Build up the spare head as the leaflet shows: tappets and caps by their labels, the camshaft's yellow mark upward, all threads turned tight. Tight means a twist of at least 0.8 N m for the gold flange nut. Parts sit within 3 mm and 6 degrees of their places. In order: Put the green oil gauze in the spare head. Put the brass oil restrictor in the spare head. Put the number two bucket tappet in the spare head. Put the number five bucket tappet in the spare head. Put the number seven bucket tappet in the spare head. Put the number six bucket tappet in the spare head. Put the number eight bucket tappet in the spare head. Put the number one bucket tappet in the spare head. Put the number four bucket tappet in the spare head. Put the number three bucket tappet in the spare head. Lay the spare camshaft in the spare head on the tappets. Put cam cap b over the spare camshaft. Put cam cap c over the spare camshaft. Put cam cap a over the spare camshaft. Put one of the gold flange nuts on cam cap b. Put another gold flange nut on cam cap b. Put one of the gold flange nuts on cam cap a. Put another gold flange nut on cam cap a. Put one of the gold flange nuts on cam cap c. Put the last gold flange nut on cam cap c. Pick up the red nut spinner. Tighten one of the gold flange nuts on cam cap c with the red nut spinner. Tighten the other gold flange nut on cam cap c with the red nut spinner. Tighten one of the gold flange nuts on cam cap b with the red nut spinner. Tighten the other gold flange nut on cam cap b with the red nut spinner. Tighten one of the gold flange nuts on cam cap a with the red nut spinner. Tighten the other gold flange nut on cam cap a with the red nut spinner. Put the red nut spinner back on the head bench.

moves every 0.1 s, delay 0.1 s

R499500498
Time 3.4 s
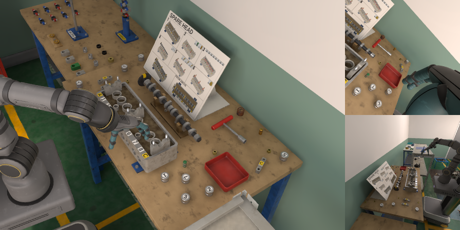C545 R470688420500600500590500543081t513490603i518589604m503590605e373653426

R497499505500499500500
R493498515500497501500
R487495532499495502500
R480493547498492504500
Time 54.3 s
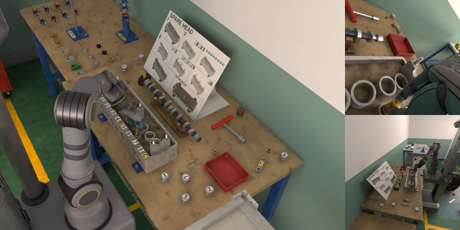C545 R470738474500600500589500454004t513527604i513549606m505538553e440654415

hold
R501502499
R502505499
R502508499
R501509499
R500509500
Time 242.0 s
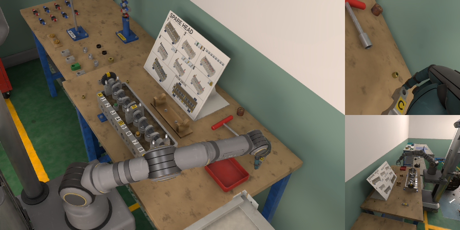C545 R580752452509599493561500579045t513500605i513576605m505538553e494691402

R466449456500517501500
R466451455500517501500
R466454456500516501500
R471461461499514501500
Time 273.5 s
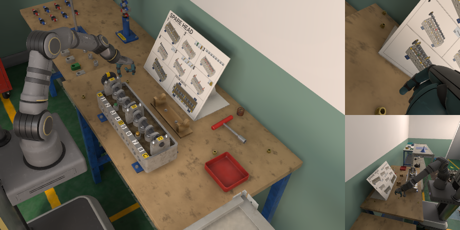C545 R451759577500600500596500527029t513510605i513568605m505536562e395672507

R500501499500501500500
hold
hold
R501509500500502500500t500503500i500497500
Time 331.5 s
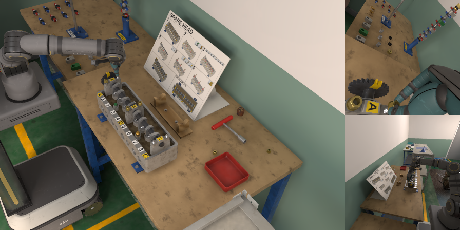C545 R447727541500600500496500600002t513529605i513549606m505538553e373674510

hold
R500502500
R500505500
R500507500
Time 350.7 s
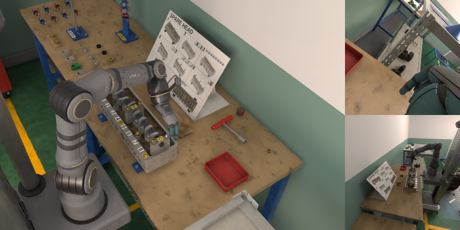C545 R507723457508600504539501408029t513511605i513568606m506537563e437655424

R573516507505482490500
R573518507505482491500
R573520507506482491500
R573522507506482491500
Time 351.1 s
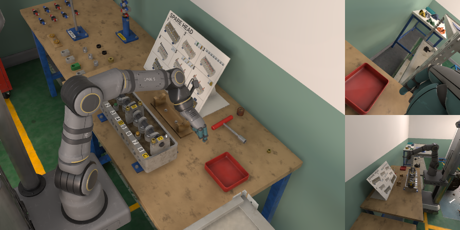C545 R529728460516598511556501417029t513511605i513568606m506537563e443658433

R572523507507482491500
R571525507507482492500
R571526507508482492500
R571528508508482493500
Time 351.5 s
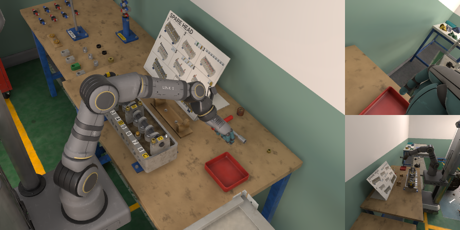C545 R552735462520596521571501429029t513511605i513568606m506537563e454664439

R570530508508482493500
R569532509508482493500
R568534511509482493500
R566537512510482494500
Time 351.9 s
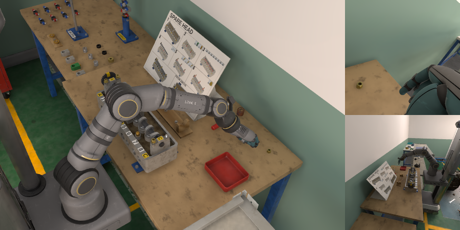C545 R571743464521593531582500443029t513511605i513568606m506537563e466672440

R562540514510482495500
R552539513509485495500
R538535513508488496500
R523527510
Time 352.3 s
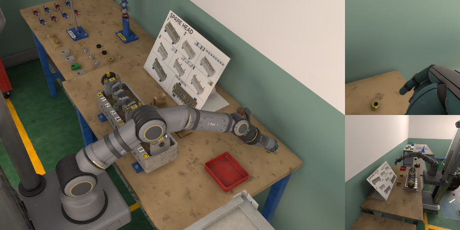C545 R590757469519588543592500460029t513511605i513568606m506537563e486692434

hold
R505508503502498499500
hold
hold
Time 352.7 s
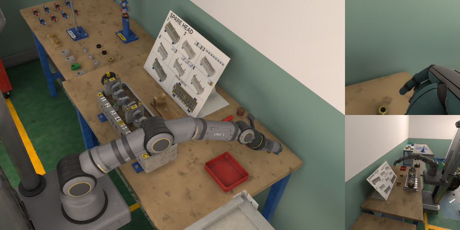C545 R593761471518587546593500463029t513511605i513568606m506537563e489698433

R500500500
hold
R501504502t500505500i500495500
R503511506500499500500t500511500i500489500
R504517509500498500500t500512500i500488500
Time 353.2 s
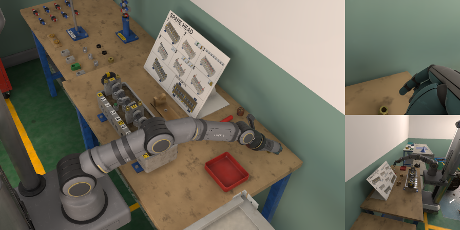C545 R594762472518587547593500464023t513514605i513564606m506537563e489699433

R504520511t500504499i500496499
R503517509t500509498i501492498m500500498
Rt500501500i500499500m499500500
Rt500504499i500495499m500500499
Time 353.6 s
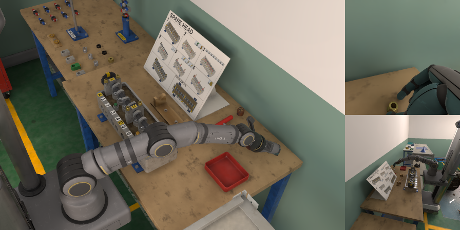C545 R595767475517587547594500465010t513524604i513555605m505537562e491706434

Rt500505499i500493499m500500498
Rt500500501i499500500m500500501
Rt500501500i500500501m500500501
Rt500497501i500504501
Rt500503500i500497500
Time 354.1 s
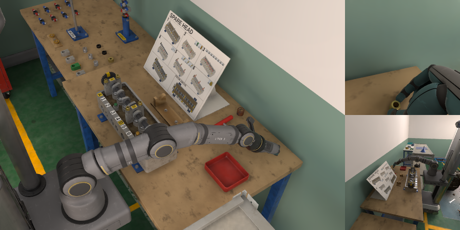C545 R595768475517587547594500465008t513525604i513554605m505537562e491706434

Rt500504500i500496500
hold
Rt500504500i501496500
Rt500501499i500498499
Rt500505498i501494498m500500498
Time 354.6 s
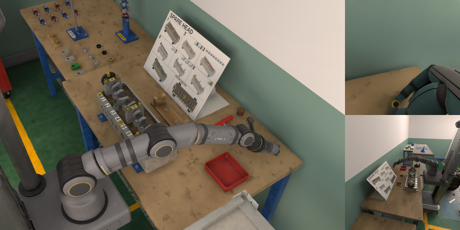C545 R595768475517587547594500465004t513527605i513551606m505537562e491706434

Rt501506498m500500497
hold
Rm500500497
Rm500500497
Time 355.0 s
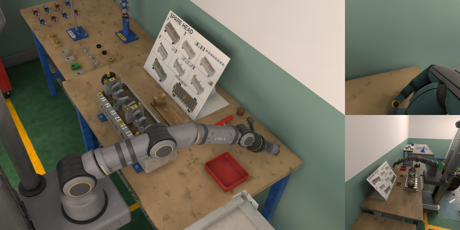C545 R595768475517587547594500465003t513528604i513550605m505537560e491706434

Ri501494498
Rm500500497
hold
Rt500509497i501492497m500500498
Rt500510497i501491497m500500498
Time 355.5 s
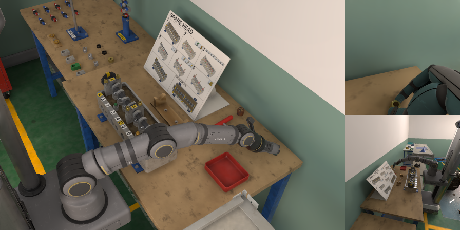C545 R595768475517587547594500465003t513528604i513549605m506537555e491706434

Rm500500498
R500499500t501510497
R499494499m500501499
R495486497
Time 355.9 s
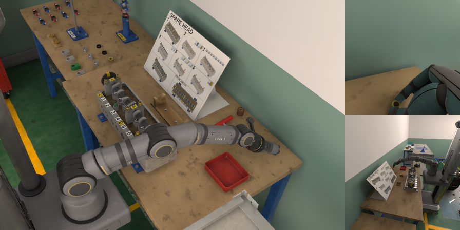C545 R595768475517587547594500465002t513529604i513549605m506537554e491706434

R486476492500501500500
R472467484500503500500
R458462476500504500500
R449460469500505500500
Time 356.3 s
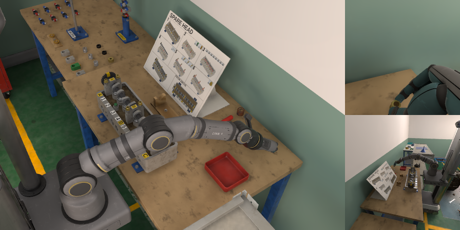C545 R590761472518586547593500464003t513529604i513550605m506538553e488697434

R444459466500506501500
R443459465500506501500
R443459465500506501500
R443460466500505501500
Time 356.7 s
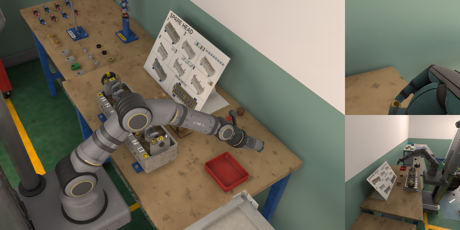C545 R571746461522586546590499457003t513529604i513550605m506538553e469670432

R443460466499505501500
R443459467499505501500
R442459469499506501500
R440461472500508501500
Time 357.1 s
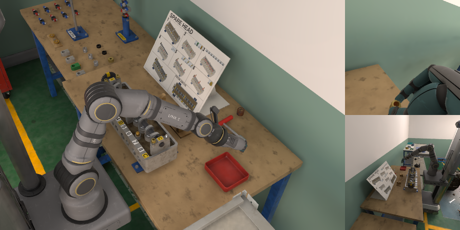C545 R555735452524586544588499453003t513529604i513550605m506538553e455660428

R437465478500511502500e444483440
R434470487501515502500
R434473497500520501500
R435476508499523499500
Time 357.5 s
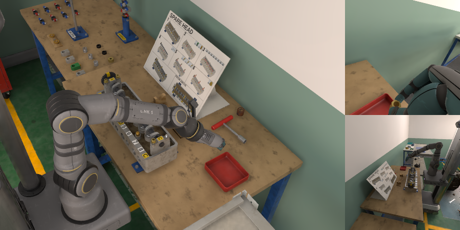C545 R535724447528586542582502443003t513529604i513550605m506538553e436654412

R438481517499525499500
R442486524499526499500
R444490529499527500500
R445493531499527500500
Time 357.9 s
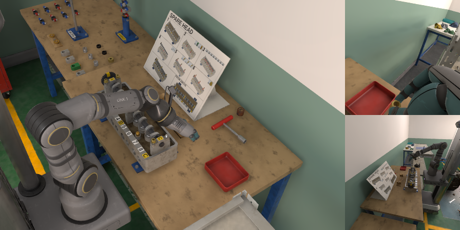C545 R516719452538586533564501423003t513529604i513550605m506538553e427654402

R448500530499525500500
R454511525499520500500
R463522517499514500500t502509497
R476529510500508501500
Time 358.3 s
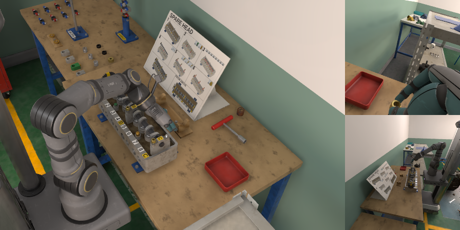C545 R500719461546586522543500410003t513529604i513550605m506538553e429653408

R486528504500504501500
R494519501
hold
hold
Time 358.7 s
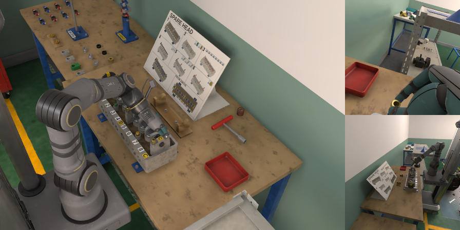C545 R495728462547586519538500408002t513529604i513550605m506538553e431653414

hold
hold
R501502501
R501504501
R501506501
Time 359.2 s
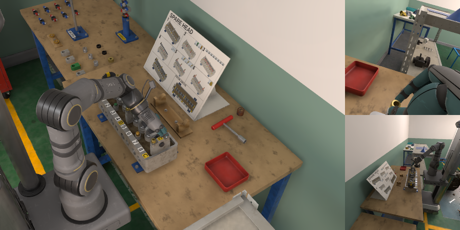C545 R495728462546587519538500408002t513529604i513550605m506538553e431653414

R501507501
hold
hold
hold
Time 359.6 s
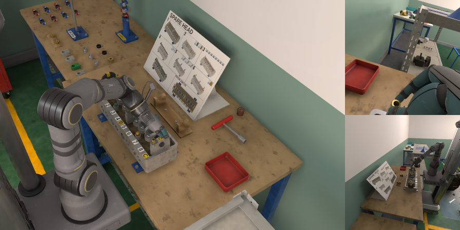C545 R495730463546587519538500408002t513529604i513550605m506538553e432653415

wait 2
Rt501504499i501495498
Rt500499500i500499500
Ri500501500
Rt500498500i500501500
Rt500498500i500502500
Rt500497500i500502500
Rt500491501i500509500m500499503
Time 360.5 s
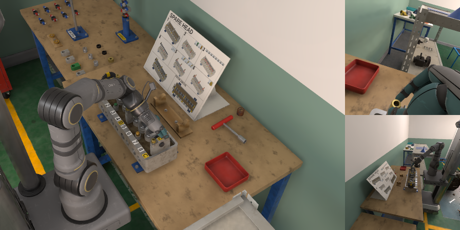C545 R495730463546587519538500408006t513527604i513553605m506538553e432653415

Rt500486501i500514500m500500504
Ri500512500m500499506
Rm500500505
Rm500499504
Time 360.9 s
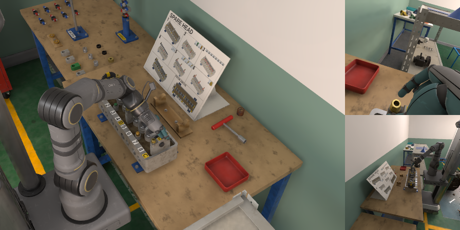C545 R495730463546587519538500408023t513516605i513564606m506538557e432653415

Rm500499503
hold
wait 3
R501495499
R501487499
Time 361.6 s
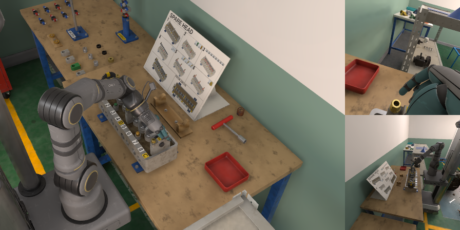C545 R495730463546587519538500408027t513512605i513567605m506536562e432653415

R508479502499494502500
R522473507498484504500
R539476513496473506500
R554485518494465508500
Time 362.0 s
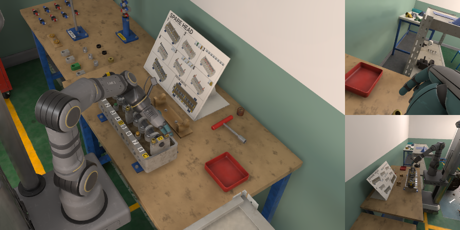C545 R498724464542588522546500411027t513512605i513567605m506536562e431653413

R564497521493461508500
R569507524492459508500
R571513524491458506500
R570517524491458505500
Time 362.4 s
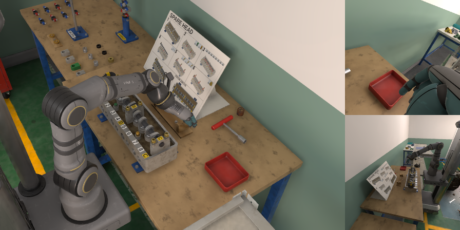C545 R519724472519594529581501441027t513512605i513567605m506536562e436654418

R570521524490458503500
R569524524490458502500
R568527524489458500500
R567530524489458499500
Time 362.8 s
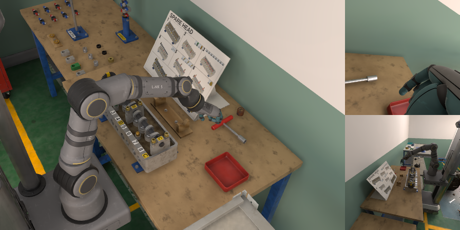C545 R540731479503598522598501483027t513512605i513567605m506536562e450659430

R564533524489459499500
R562537524490459498500
R558541522490459497500
R553545520491459496500
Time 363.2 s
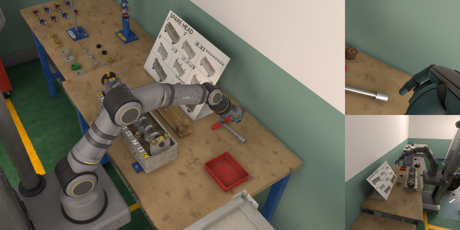C545 R557740485497599510598501522027t513512605i513567605m506536562e466669433

R543545515493464495500
R529542509495473496500
R516533503498482497500
R507520501
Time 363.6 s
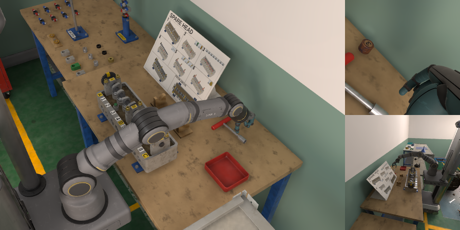C545 R570753489499600500583501556027t513512605i513567605m506536562e484688433

hold
R501503500500499499500
hold
hold
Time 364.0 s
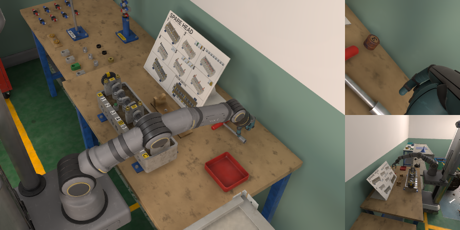C545 R571757489500600500580500560027t513512605i513567605m506536562e487692432

hold
Rt500499500i500501500m499500501
Rt500494500i501507501m499501510
Rt500486501i502514501m498510528
Rt500481499i504517500m498535540
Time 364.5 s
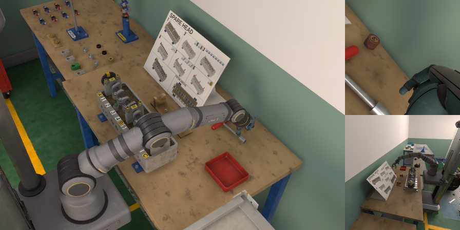C545 R571757489500600500580500560036t513507605i514573606m505537572e486692432

Rt500483498i504516498m499547534
Rm500540517
Rm500526503
Rm500513499
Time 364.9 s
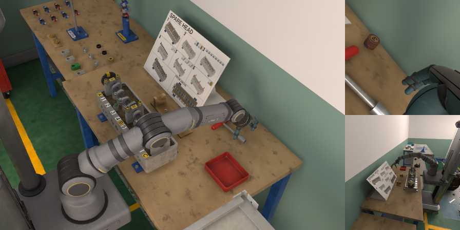C545 R571757489500600500580500560080t513491604i517587605m504580606e486692432

hold
R499502500t500508501i500495501m500494500
R498510500t500513501i500490501m500488500
R498517500t500515501i500489500m500488500
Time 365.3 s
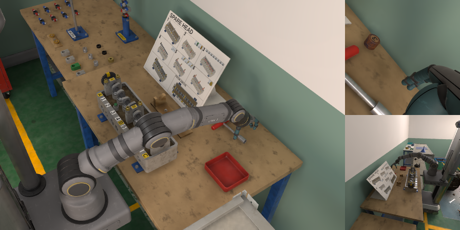C545 R571758489500600500580500560079t513494604i517584606m503586605e486692432

R498521500t500511500m500488500
R499521500t500511500i500493499m500488500
R499519500t500512500i500490500m500488500
R500516500t500512500i500488500m500488500
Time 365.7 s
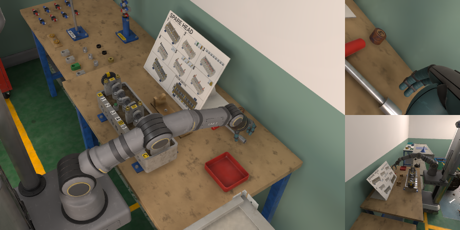C545 R570764489500600500580500560047t513511605i517572605m503568605e487694432

R500510499t500510500i500488500
Rt500503500i500495500m500495500
Rt500503500i500495500m500496500
Rt500502499
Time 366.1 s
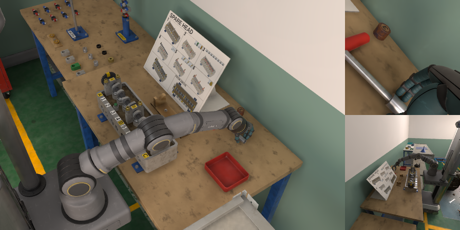C545 R570767489500600500580500560030t513519605i517562605m503561605e488695433

Rt500501500i500498500m500499500
Rt500501500i500498500m500499500
Rt500503500i500495500m500495500
Rt500505500i500494500
Rt500505500i500494500m500494500
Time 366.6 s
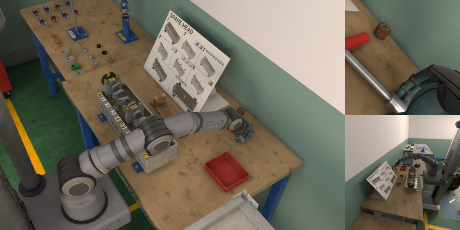C545 R570767489500600500580500560025t513520605i517558605m503558605e488695432

Rt500504500i500494500m500494500
Ri500499500m500494500
Rt500503499i500497499m500499499
R500500500t500508497i500496498m500499498
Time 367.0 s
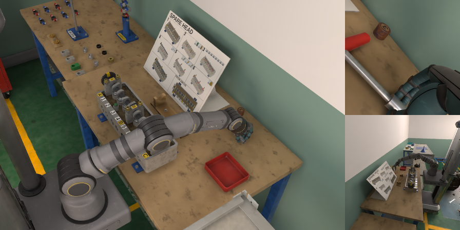C545 R570767489500600500580500560016t513523605i517553606m503551606e488695432

Ri500495498
Rt500509498i500495499m500497499
Rt500508499
hold
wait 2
